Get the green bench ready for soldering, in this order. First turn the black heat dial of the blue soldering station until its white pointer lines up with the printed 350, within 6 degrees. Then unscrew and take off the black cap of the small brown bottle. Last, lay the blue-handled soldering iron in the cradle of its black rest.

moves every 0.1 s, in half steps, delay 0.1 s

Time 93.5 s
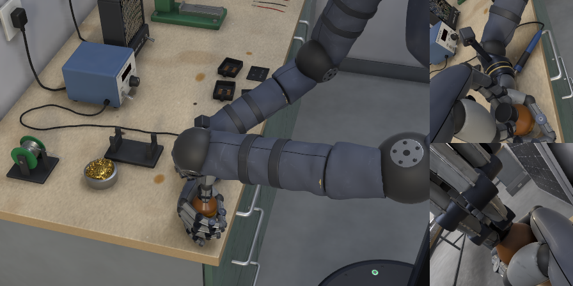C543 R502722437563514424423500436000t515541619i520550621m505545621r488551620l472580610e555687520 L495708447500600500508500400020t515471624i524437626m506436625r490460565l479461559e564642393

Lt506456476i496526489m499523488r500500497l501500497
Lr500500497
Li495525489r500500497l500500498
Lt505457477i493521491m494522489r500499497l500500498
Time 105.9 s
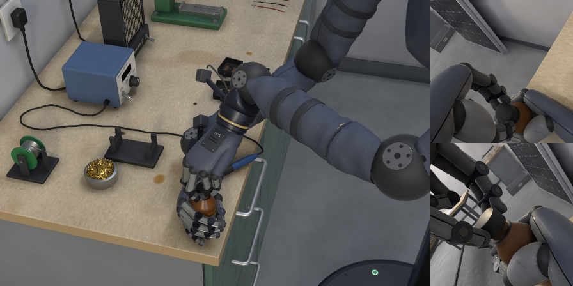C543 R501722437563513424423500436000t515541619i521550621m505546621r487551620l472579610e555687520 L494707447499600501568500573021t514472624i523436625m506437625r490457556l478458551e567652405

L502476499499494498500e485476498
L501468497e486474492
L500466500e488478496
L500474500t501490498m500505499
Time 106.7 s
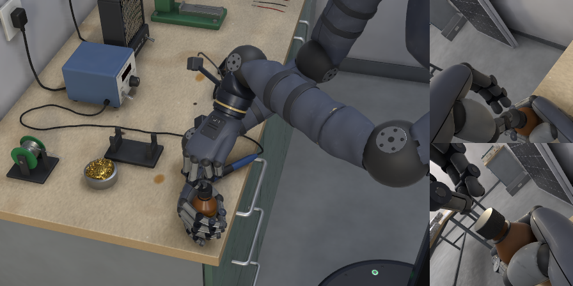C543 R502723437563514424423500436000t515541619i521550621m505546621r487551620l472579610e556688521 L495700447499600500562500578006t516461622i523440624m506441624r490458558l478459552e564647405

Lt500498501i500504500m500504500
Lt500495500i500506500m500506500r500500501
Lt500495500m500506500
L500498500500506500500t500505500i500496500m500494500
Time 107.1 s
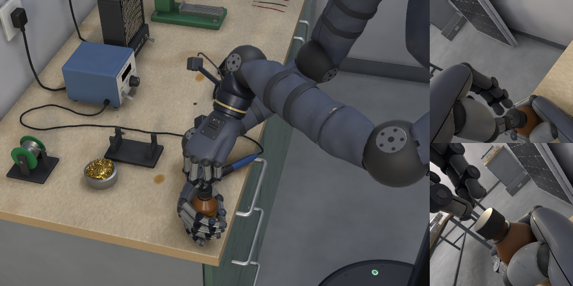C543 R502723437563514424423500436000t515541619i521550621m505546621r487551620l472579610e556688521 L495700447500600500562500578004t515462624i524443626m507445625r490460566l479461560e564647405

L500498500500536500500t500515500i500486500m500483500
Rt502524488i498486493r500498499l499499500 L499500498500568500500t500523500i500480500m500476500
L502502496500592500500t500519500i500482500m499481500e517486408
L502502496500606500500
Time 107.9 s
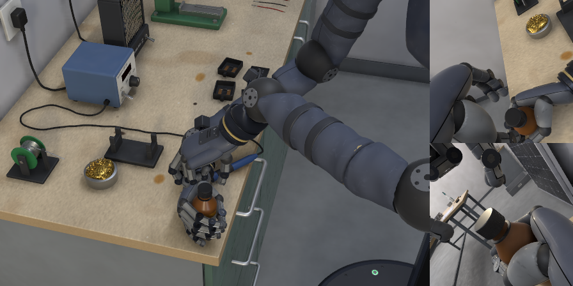C543 R502722437563514424423500436000t515542619i522550621m505546621r487551619l471578610e555687520 L495701446501600499599499486050t515485625i524421626m506421626r490460566l479461560e569642380

L500512500503574501500
L501512497503570501500
L499512498503566501500
L499512498502564499500
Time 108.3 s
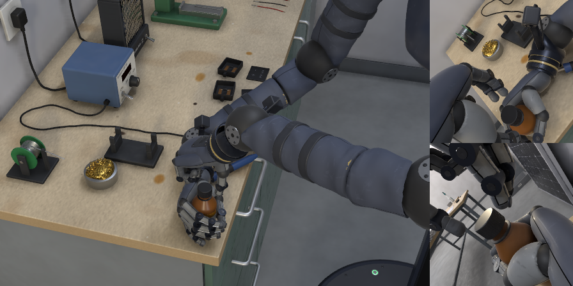C543 R502723437563514424423500436000t515542619i522550621m505546621r487551619l471578610e556688521 L495704446500600499576499435050t515486625i524421626m506421626r490460566l479461560e569636377

L499512498500564500500
L500512500500566500500
L501510502501556502500
L501506502501540502500
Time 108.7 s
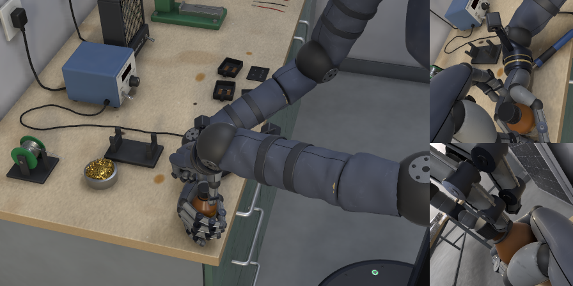C543 R502723437563514424423500436000t515542619i522550621m505546621r487551619l471578610e556688521 L495706446501600500538500407050t515486625i524421626m506421626r490460566l479461560e567641383

L502502499500520500500
L502500499500508500500t500496500i500504500m500504500
Lt500494500i500505500m500505500
Li500506500m500505500
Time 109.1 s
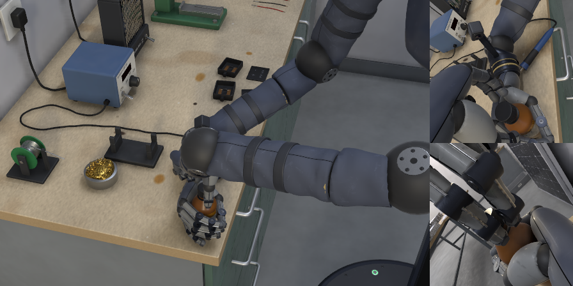C543 R502723437563514424423500436000t515542619i522550621m505546621r487551619l471578610e556688521 L495707446500600501520500402049t515485625i524422626m506421626r490460566l479461560e566642388

Lt500495500i500506500m500505500
Lt500496500i500506500m500505500
Lt500496500i500506500m500505500
Lt500495500i500506500m500505500
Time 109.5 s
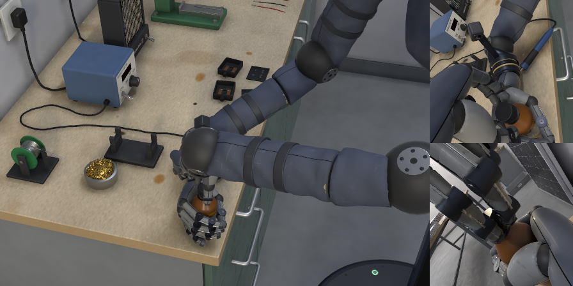C543 R502723437563514424423500436000t515542619i522550621m505546621r487551619l471578610e556688521 L495707446500600501519500402035t515478625i524430626m506428626r490460566l479461560e566642388

Lt500495500i500506500m500505500
Lt500495500i500506500m500506500
Lt500495500i500501500m500506500
L500500500500496500500t500499499m500506499
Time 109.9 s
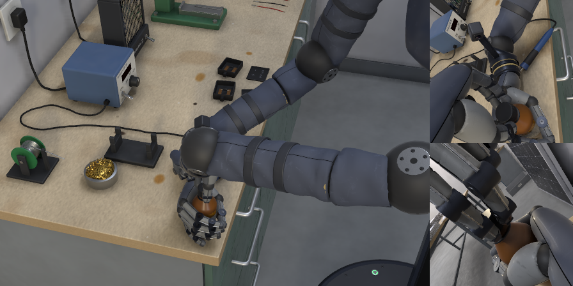C543 R502723437563514424423500436000t515542619i522550621m505546621r487551619l471578610e556688521 L495707446500600501520501402023t515473625i524435626m506435626r490460566l479461560e566642388

L499500498498480501500t500496499i499505499m500501499
L501500497498460501500t500492498i499508498m500503498r500500499l500500498
L501500497500444500500t501490498r500500497l501500497e512484455
L501500497500436500500t501489497i499507498m500505498
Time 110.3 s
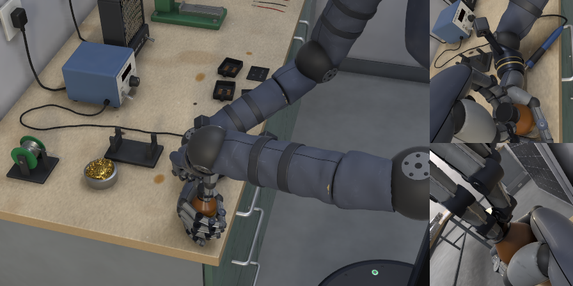C543 R502723437563514424423500436000t515542619i522550621m505546621r487551619l471578610e555688521 L495707446500600500534500406021t515473625i524436626m506436625r490460566l479461559e567642385

L502498499500432500500t502488497i499507498r500500497l501499497e511488468
L503498501500432500500t502488497i498508498m500505498r500500497e515512479
L501498502502430499500r500500497l500500498
L500500500500426500500r500500497l500500498
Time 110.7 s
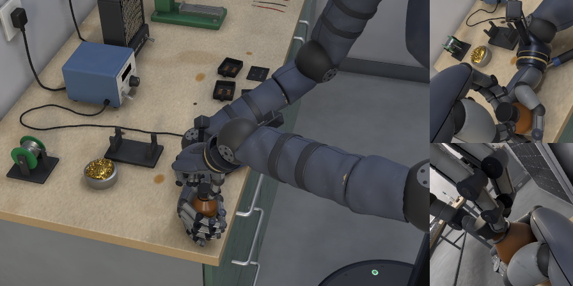C543 R502723437563514424423500436000t515542619i522550621m505546621r487551619l471578610e555688520 L495707446500600499573499432020t515472624i524436626m506437625r490460562l479460556e570640378

L500500500500422500500l500500498
L500498500500416500500r500499497l500499498
L498498501498412501500
L498498501498412501500
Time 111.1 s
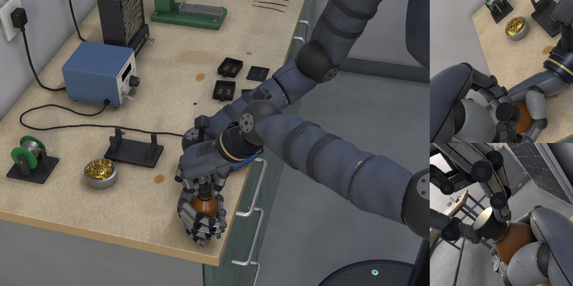C543 R502723437563514424423500436000t515542619i522550621m505546621r487551619l471578610e556688521 L495707446501600501598499482020t515472624i524436626m506437625r490460559l479460553e571646380

L500498500498414501500t502488497r499499499l500499499e485522568
L500498500500418500500
L500500500499426498500
L501500502499438498500r500499499l500499499
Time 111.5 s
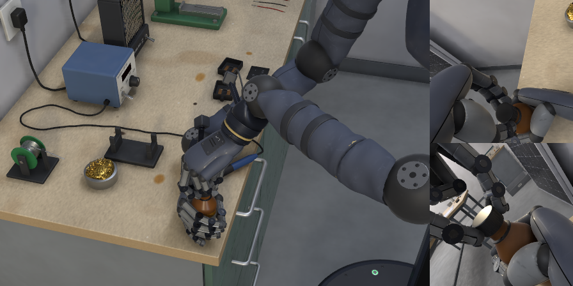C543 R502722437563514424423500436000t515542619i522550621m505546621r487551619l471578610e555688521 L495706446499600501590500543020t515472624i524437626m506437625r490459557l478459552e569651393

L501498502497452499500
L500490500497472499500e490490530
L500480500
L502472499500498500500
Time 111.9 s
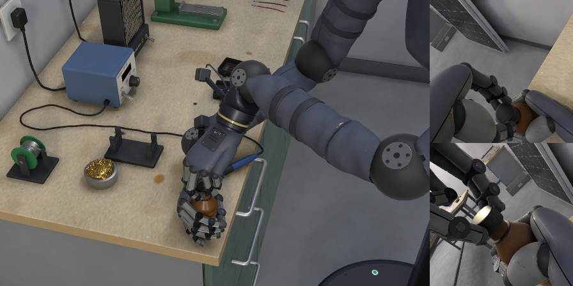C543 R502722437563514424423500436000t515542619i522550621m505546621r487551619l471578610e555688521 L495705446500600500570500572020t515472624i524437626m506437625r490458556l478458551e567652404

L502470499e490480492
L502474499e488476491
L501482502e489478493
hold
